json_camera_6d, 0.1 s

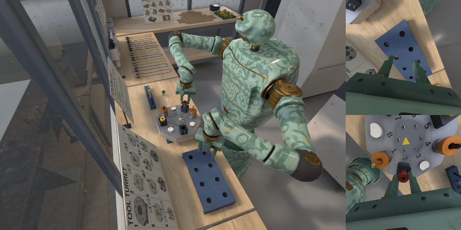R 73 -78 1002, 1 69 72, -100 -4 6, 27. L 152 164 751, 2 69 73, 88 33 -34, 52. Base. Camera 1621, -3 -69 -73
{"right": {"position": [0.073, -0.078, 1.002], "rotation": [-0.066, 0.722, -0.689, -0.998, -0.038, 0.056], "gripper": 0.027}, "left": {"position": [0.152, 0.164, 0.751], "rotation": [0.469, -0.648, 0.600, 0.883, 0.329, -0.335], "gripper": 0.052}, "base": [0.000, 0.000, 0.000]}

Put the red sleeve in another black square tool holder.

{"right": {"position": [0.073, -0.074, 1.006], "rotation": [-0.066, 0.722, -0.689, -0.998, -0.038, 0.056], "gripper": 0.000}, "left": {"position": [0.152, 0.164, 0.751], "rotation": [0.469, -0.648, 0.600, 0.883, 0.329, -0.335], "gripper": 0.052}, "base": [0.000, 0.000, 0.000]}
